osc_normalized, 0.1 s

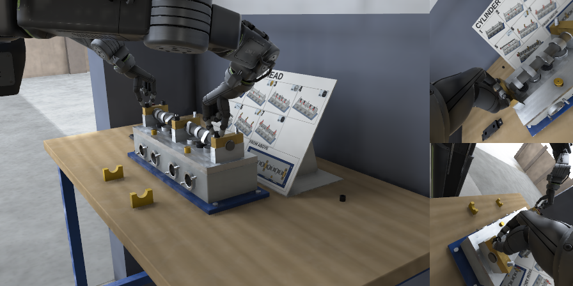R 493 -197 174, 0 0 -100, -41 91 0, 4, tips 13 28 105, 13 52 106, 6 36 62, -8 34 55, -18 33 50. L 493 205 173, -1 0 -100, -100 8 1, 3, tips 13 -28 104, 13 -50 105, 5 -37 62, -8 -34 55, -18 -33 50. Base. Camera 2 -1007 442, 49 82 -30, 85 -52 -3

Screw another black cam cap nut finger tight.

[0.000, 0.002, 0.002, 0.002, 0.003, -0.254, 1.00, 0.007, 0.042, -0.020, 0.004, -0.032, -0.014, 0.000, -0.001, -0.010, 0.000, 0.000, -0.011, 0.002, 0.000, -0.010, 0.000, 0.001, 0.002, -0.004, 0.002, -0.255, 1.00, -0.001, -0.010, -0.005, 0.000, 0.014, -0.008, 0.000, 0.000, 0.000, 0.000, 0.000, 0.000, 0.002, 0.000, -0.006, 0.000, 0.000, 0.000]
